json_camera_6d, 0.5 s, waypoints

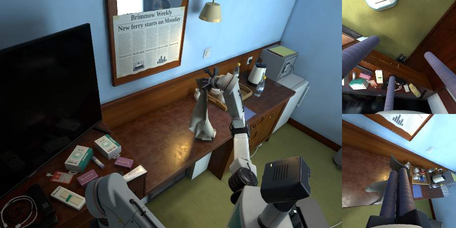R 201 -191 1316, -32 -18 93, 4 -98 -17, 9. L -166 375 669, -9 78 62, -7 62 -78, 116. Camera 1205, 9 -78 -62
{"right": {"position": [0.201, -0.191, 1.316], "rotation": [-0.945, 0.020, -0.326, 0.040, -0.984, -0.175], "gripper": 0.009}, "left": {"position": [-0.166, 0.375, 0.669], "rotation": [0.993, 0.117, 0.000, -0.073, 0.618, -0.783], "gripper": 0.116}}

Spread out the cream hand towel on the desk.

{"right": {"position": [0.137, -0.099, 1.295], "rotation": [-0.897, -0.132, -0.422, 0.147, -0.989, -0.004], "gripper": 0.005}, "left": {"position": [-0.167, 0.376, 0.669], "rotation": [0.993, 0.117, -0.001, -0.073, 0.617, -0.783], "gripper": 0.116}}
